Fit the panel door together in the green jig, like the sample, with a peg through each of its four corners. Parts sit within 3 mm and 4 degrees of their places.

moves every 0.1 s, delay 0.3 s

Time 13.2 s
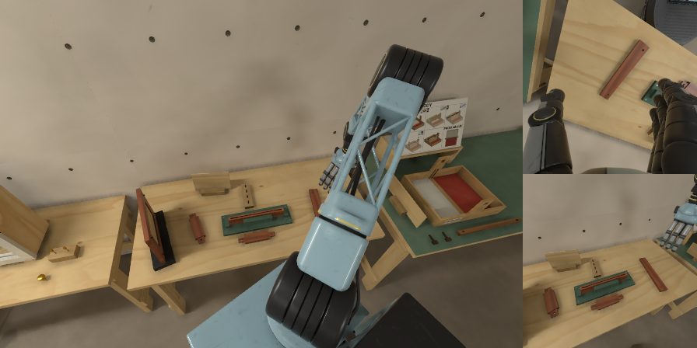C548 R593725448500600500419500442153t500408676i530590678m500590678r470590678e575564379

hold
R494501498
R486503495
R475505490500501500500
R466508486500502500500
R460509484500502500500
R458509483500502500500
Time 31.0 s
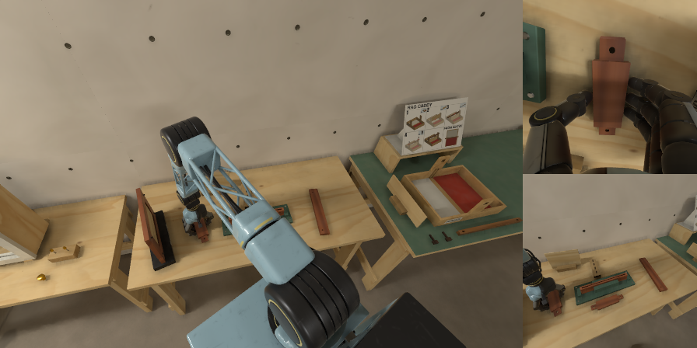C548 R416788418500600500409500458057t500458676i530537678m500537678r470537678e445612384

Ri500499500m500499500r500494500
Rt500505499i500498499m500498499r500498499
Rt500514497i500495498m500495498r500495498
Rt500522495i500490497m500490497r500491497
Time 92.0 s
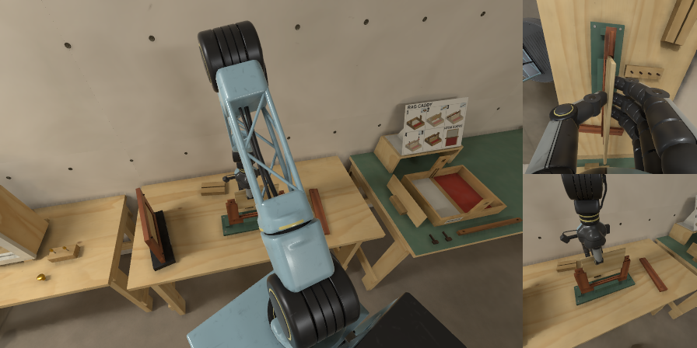C548 R483728428502600507477493597000t500485676i530509678m500509677r470508678e483552378

R499506499
R499505499
R499505500
R500506500
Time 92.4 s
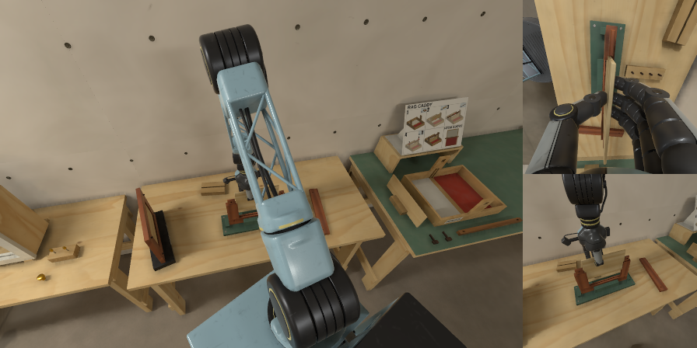C548 R483731428502600508477493597000t500485676i530509678m500509677r470508678e483554380

R500506500
R500506500
R500505500
R500506500
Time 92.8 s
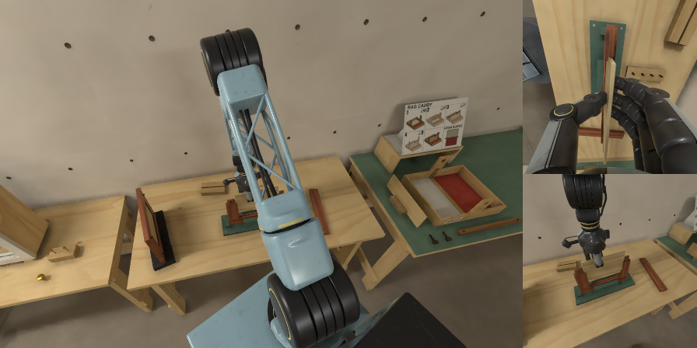C548 R483733428502600507477493597000t500485676i530509678m500509677r470508678e482556381

R500506500
R500506500
R501505500
R501505499
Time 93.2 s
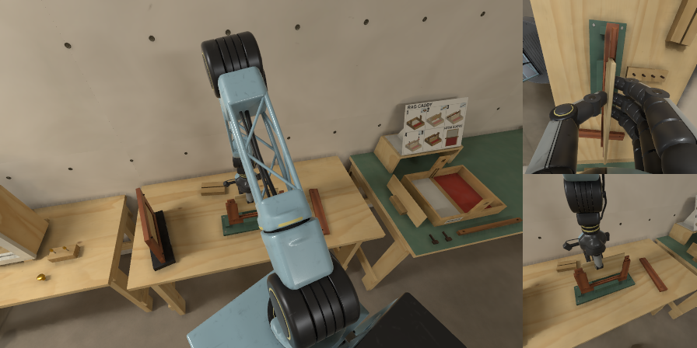C548 R482736428502600508477493597000t500485676i530509678m500509677r470508678e482558383

R501506499
R500506500
R500505500
R500505500
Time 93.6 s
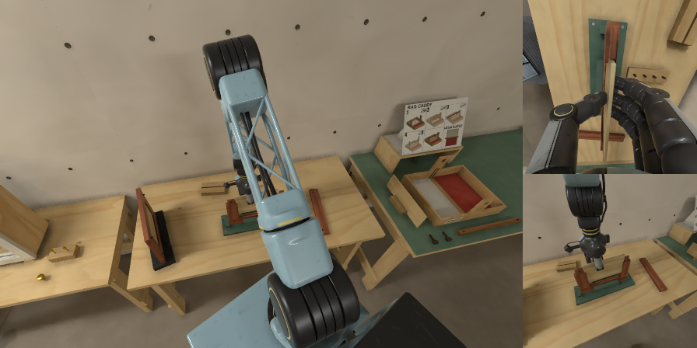C548 R483738428502600508477493597000t500485676i530509678m500509677r470508678e483560384

R500505500
R500505501
R500505501
R500506500
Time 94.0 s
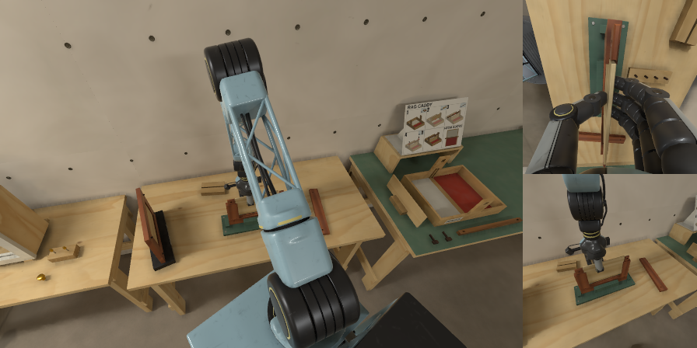C548 R483741428502600507477493597000t500485676i530509678m500509677r470508678e483562385

R500506499
R500505499
R500504499i500488495m500493498r500486493
R500504500
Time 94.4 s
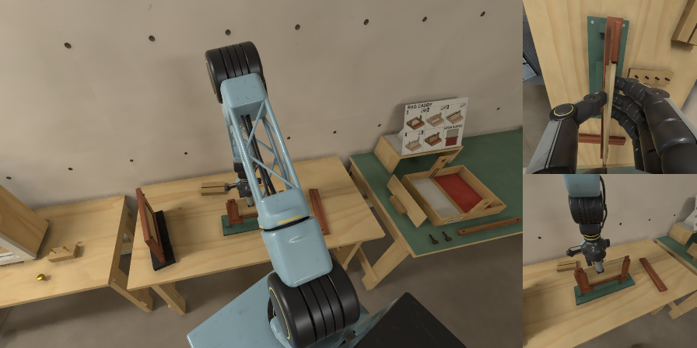C548 R483743428502600507477493597000t500485676i530509678m500509677r470508678e483564387

R500504500
R500504500
R500504500
R500504500
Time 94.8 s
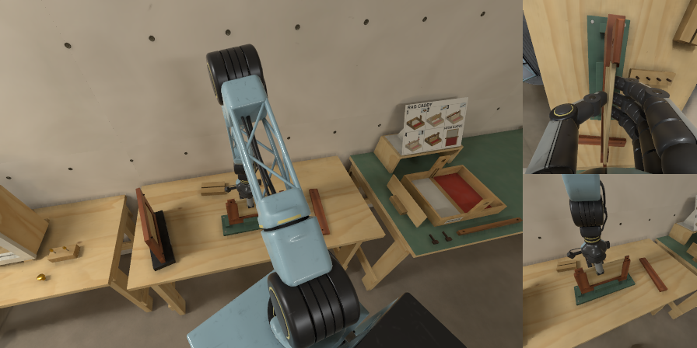C548 R483745428502600508477493597000t500485676i530509678m500509678r470508678e483566388

R500504500
R500503499
R500503499
R501503499
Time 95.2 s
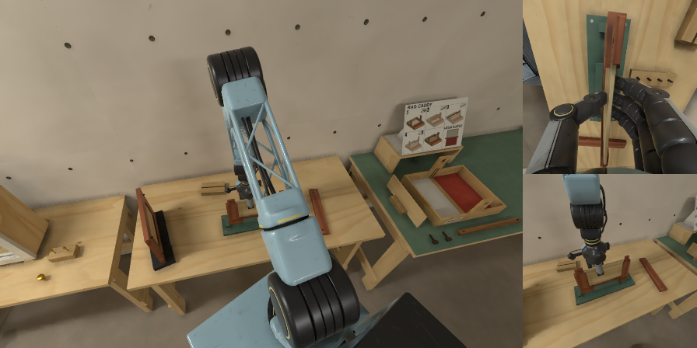C548 R483747428502600507477493597000t500485676i530509678m500509678r470508678e483567389

R500503500
R500500500
hold
hold
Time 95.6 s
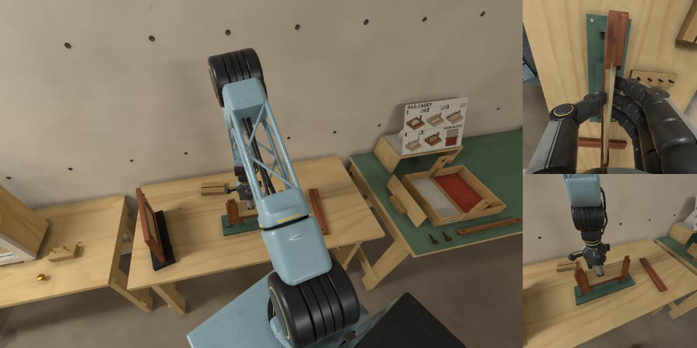C548 R483748428501600508477493597000t500485676i530509678m500509678r470508678e483568389

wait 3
R500500500500500500500t500513494i500492496m500495497r500490495
Rt500504499i500497499m500498500r500497499
Rt500499500i500501500m500501500r500501500
hold
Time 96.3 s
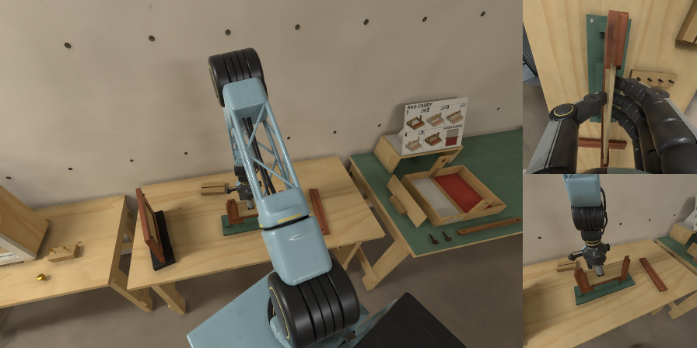C548 R483748428501600508477493597000t500485676i530509678m500509678r470508678e483568389

Rt500499500i500501500m500501500r500501500
Ri500501500m500501500
Rt500497500i500503500m500504500r500503500
Rt500492499i500509499m500509499r500510499
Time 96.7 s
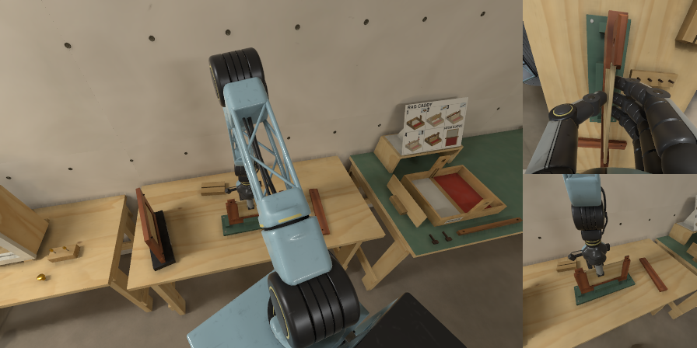C548 R483748428501600508477493597004t500483676i530511678m500510678r470510679e484568389

Rt500488499i500511500m500511500r500514499
Rt500488500i500513500m500513500r500514500
Rt500488500i500512500m500512500r500513500
Rt500489500i500512500m500512500r500512500
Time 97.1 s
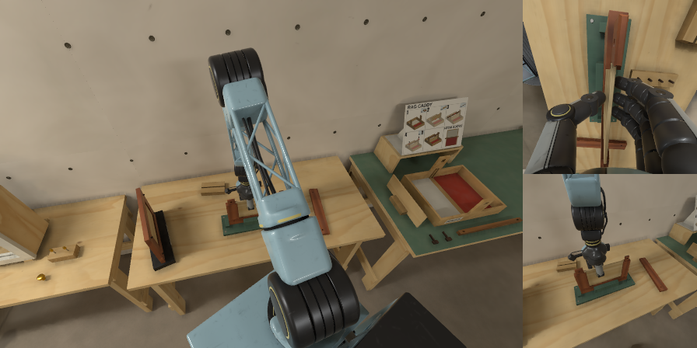C548 R483748428501600508477493597013t500479676i530516678m500515678r470515678e483568389

Rt500488500i500512500m500512500r500512500
Rt500488500i500512500m500512500r500512500
Rt500487500i500512500m500512500r500512500
Rt500491500m500509500
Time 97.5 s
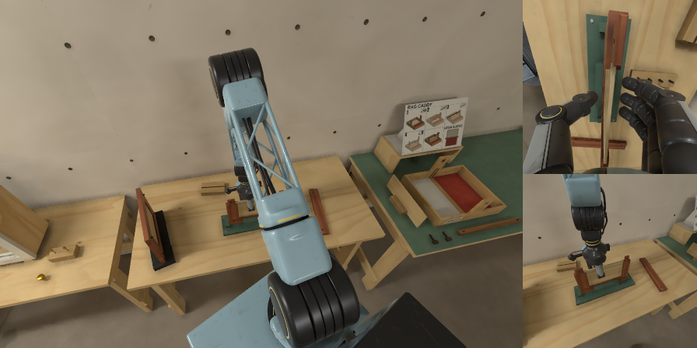C548 R483748428501600508477493597041t500466676i530530678m500530678r470531678e483568389

Rt500496500
hold
hold
hold
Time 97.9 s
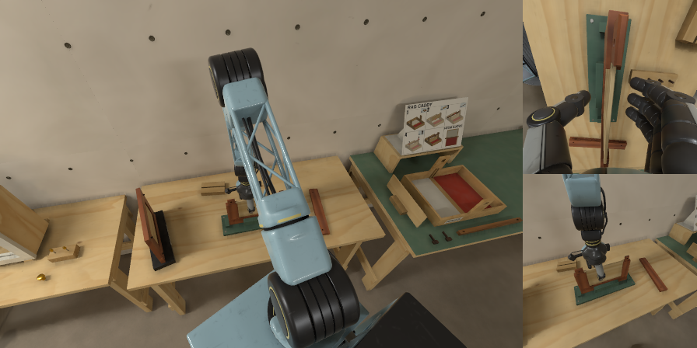C548 R483748428501600508477493597066t500454676i530543678m500543678r470543678e483568389

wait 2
R500491500
R500482500
R503471500
R507466500500501500500
R513466503499506501500
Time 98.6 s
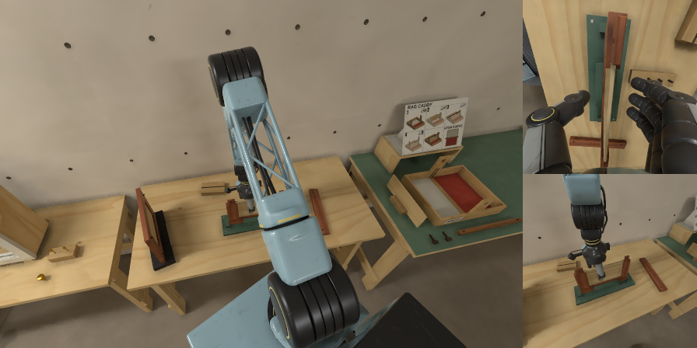C548 R483746428501600508477493597068t500453676i530544678m500544678r470544678e483567389

R518471503497511501500
R524477504496514501500
R527481505495516501500
R530485505496517501500
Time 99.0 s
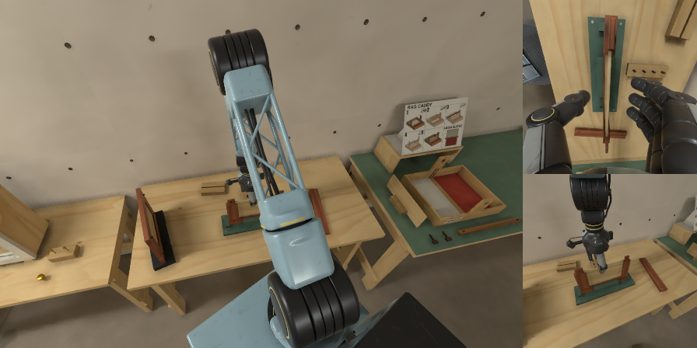C548 R486733429501600507482493598068t500453676i530544678m500544678r470544678e486557383

R533489506497517501500
R534494506498517501500
R535498507499516500500
R536500507499517500500
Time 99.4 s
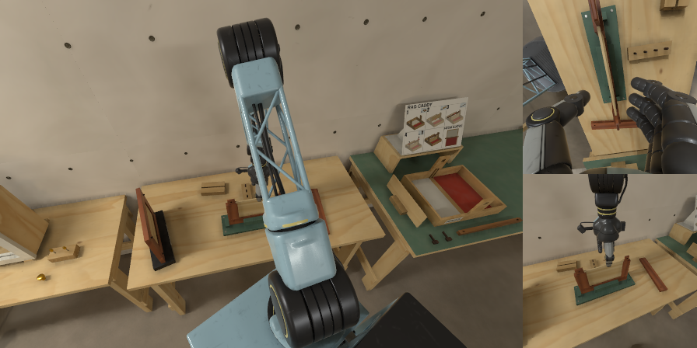C548 R498725430500600502505498600068t500453676i530544678m500544678r470544678e491551381

R535501507500517500500
R535501506500517500500
R535502505500517500500
R535502505500517500500
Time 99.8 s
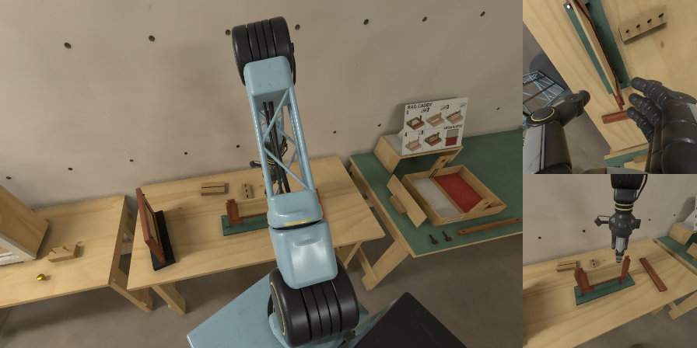C548 R512724433499600500529500596068t500453676i530544678m500544678r470544678e499551383

R535502506500517500500
R535502507500517500500
R534502507500517500500
R535503506500517499500
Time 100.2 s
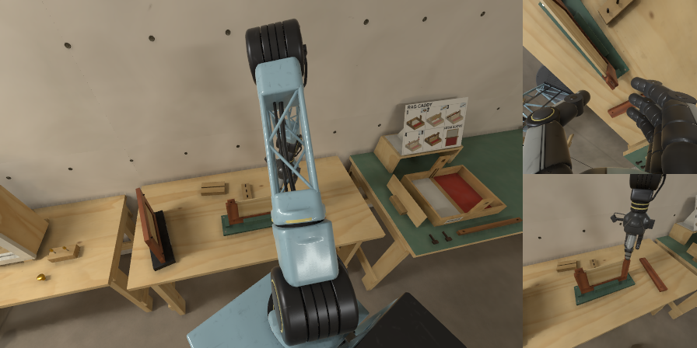C548 R527725435499600500552500586068t500453676i530544678m500544678r470544678e506553385

R535505506500517499500
R535509506500516500500
R534513506501515500500e514517511
R533520506501515500500
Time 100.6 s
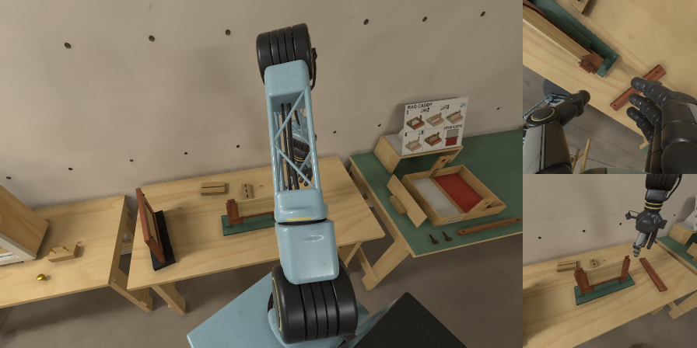C548 R541726438500600500571501570068t500453676i530544678m500544678r470544678e511556388

R531525505500514499500
R531527505500514499500
R531528505501514500500
R532529504501514500500
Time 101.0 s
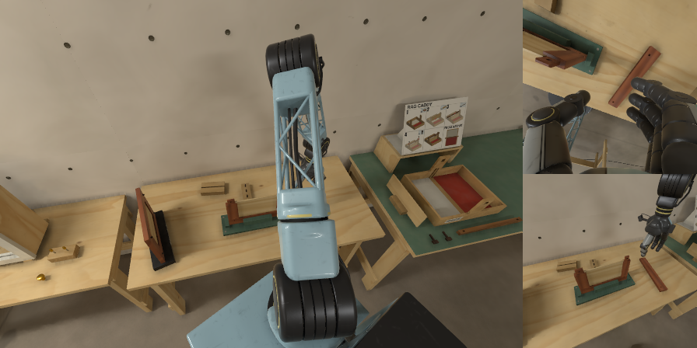C548 R555733441499600500585501553068t500453676i530544678m500544678r470544678e517563393

R532529504501514500500
R530530504500514500500
R527530503500514500500
R521533502501512499500
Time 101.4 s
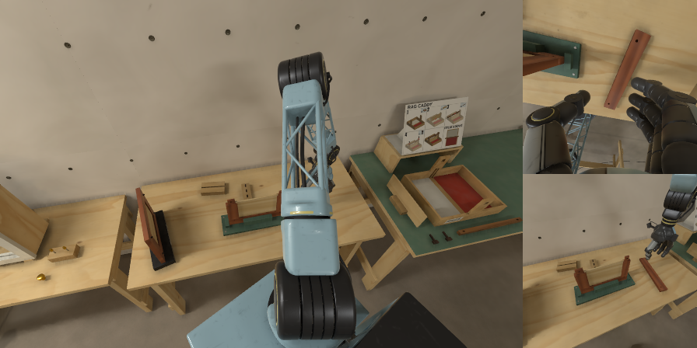C548 R568745442500600500594501535068t500453676i530544678m500544678r470544678e525575399

R514536502501510499500
R509539501501508499500
R505540501501506500500
R502534500501505500500
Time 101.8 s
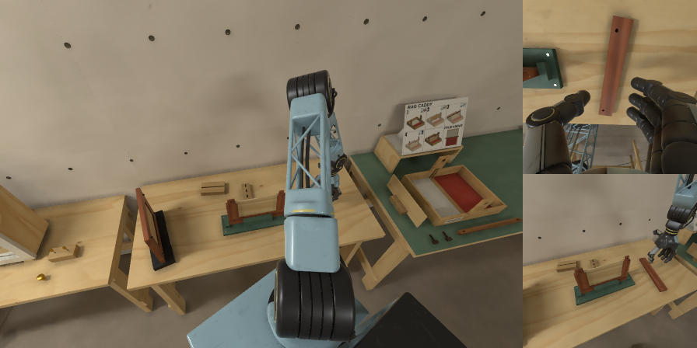C548 R578758444500600500599500516068t500453676i530544678m500544678r470544678e532588404

R500525500501504500500
R499513500
hold
R500499500
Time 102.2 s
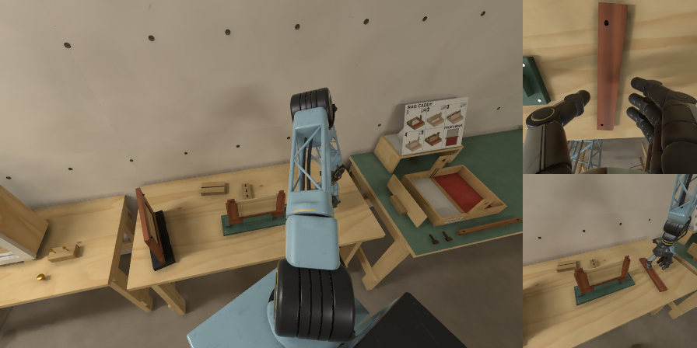C548 R580773444500600500600500507068t500453676i530544678m500544678r470544678e536603407

hold
hold
hold
R500503499
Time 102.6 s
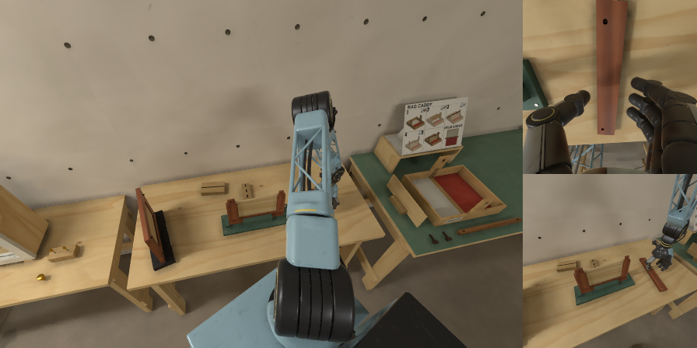C548 R580775444500600500600500507068t500453676i530544678m500544678r470544678e537605407

R499506499
R499511499
R499514500
R499517500499500499500
R499516501
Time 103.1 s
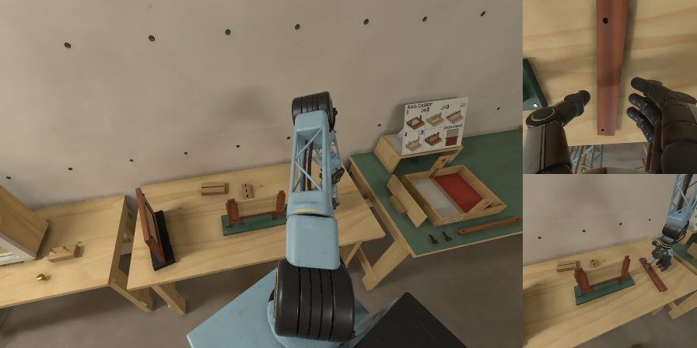C548 R580776444500600500600500507068t500453676i530544678m500544678r470544678e537606408

R498513501
R500509500
hold
R500502499
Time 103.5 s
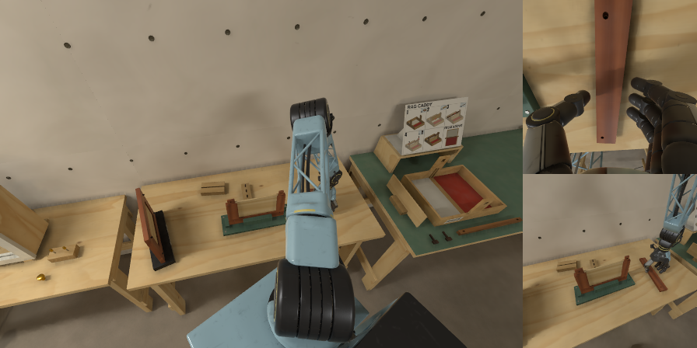C548 R579783444500600499600500507068t500453676i530544678m500544678r470544678e536612408

hold
hold
R500500500
R500501500
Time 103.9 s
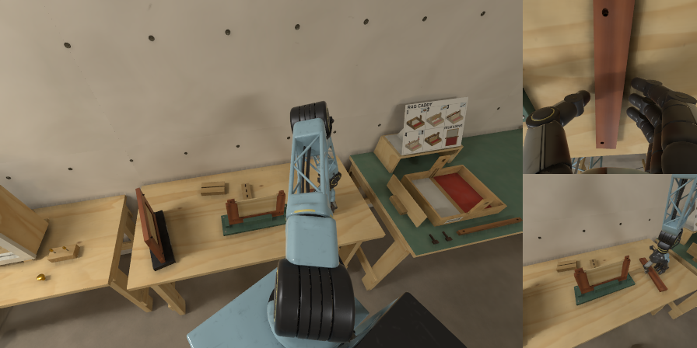C548 R580785444501600500600499507068t500453676i530544678m500544678r470544678e537614409

R500502500
R501503500
R501503501
hold
R500502500
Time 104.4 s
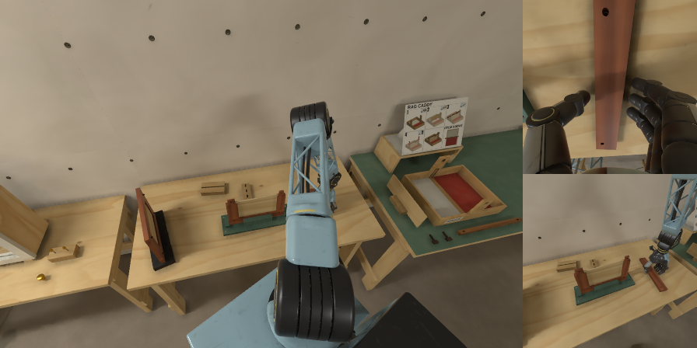C548 R580786444501600500600499507068t500453676i530544678m500544678r470544678e537615409

hold
R501501500
hold
R500500500
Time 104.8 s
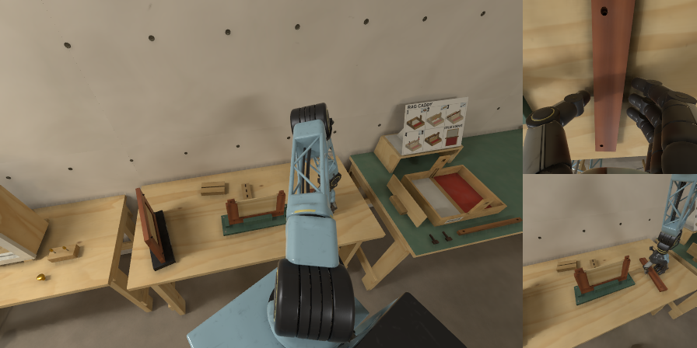C548 R580787444501600500600499507068t500453676i530544678m500544678r470544678e537616409

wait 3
R500500500t500503500i500497500m500497500r500497500
R500501500t500505500i500495500m500495500r500495500
hold
Rt500505500i500495500m500495500r500495500
Rt500505500i500495500m500495500r500495500
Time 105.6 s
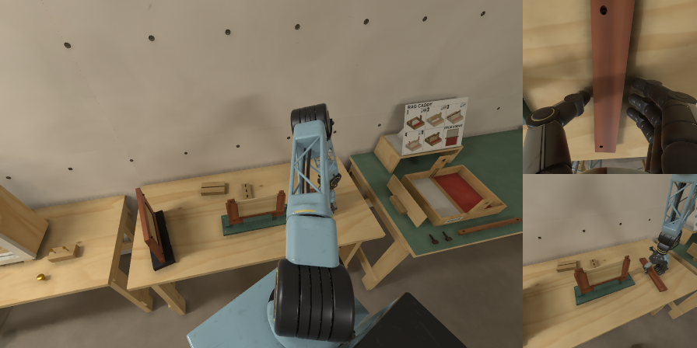C548 R580787444501600500600499507067t500454676i530543678m500544678r470544678e537616409

Rt500505500i500495500m500495500r500495500
Rt500505500i500495500m500495500r500495500
Rt500501500i500495500m500495500r500495500
Rt500499500i500495500m500495500r500495500
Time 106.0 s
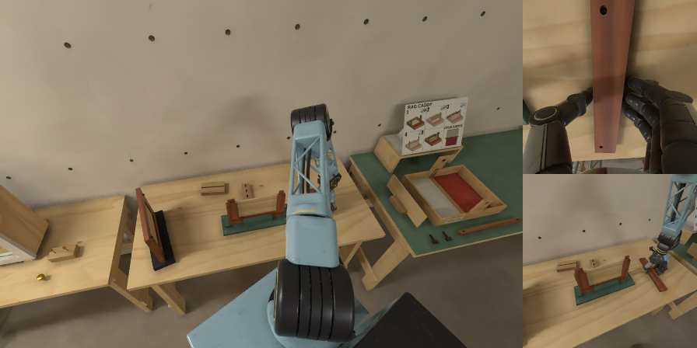C548 R580787444501600500600499507057t500459676i530538678m500538678r470538678e537617409

Ri500495500m500495500r500495500
Ri500501500m500495500r500495500
Rm500499500r500495500
Rt500504500i500498500m500499500r500499500
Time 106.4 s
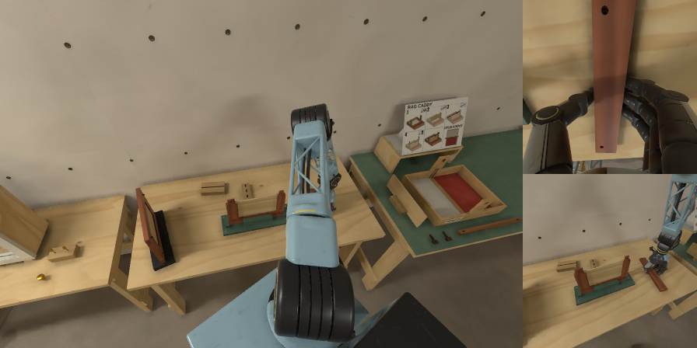C548 R580787444500600500600500507049t500460676i530532678m500533678r470533678e538617409

Rt500513498i500493499m500495499r500495499
Rt500521495i500488497m500490497r500491497
Rt500522494i500489497m500489497r500489497
Rt500522494i500488497m500487497r500487497
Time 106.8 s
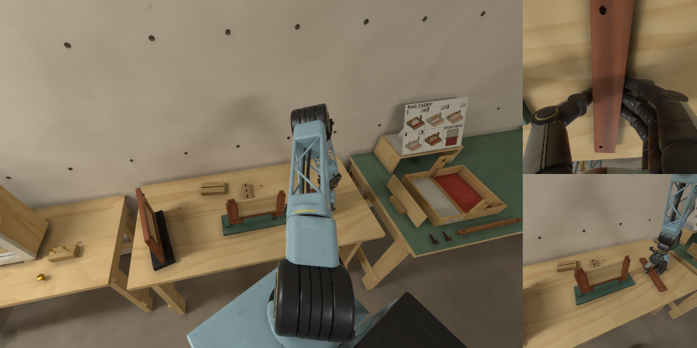C548 R580787444501600500600499507048t500460676i530531678m500530678r470530678e537617409

hold
Rr500488497
Rm500488497
hold
R500499500
R499496500
R500493500
R500490500
R500488500
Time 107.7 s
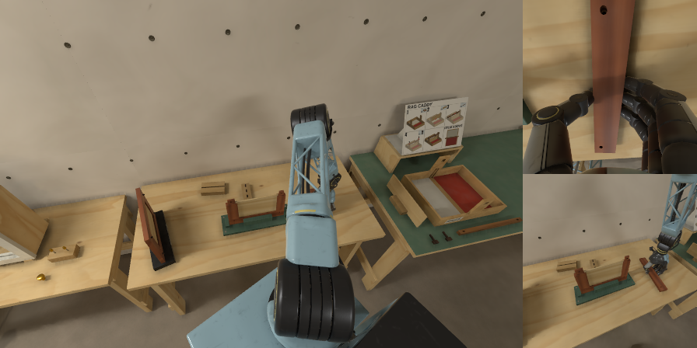C548 R580787444501600500600499507045t500462676i530530678m500529678r470529678e537617409

R500486500
R500484500
R500485500
R500489499
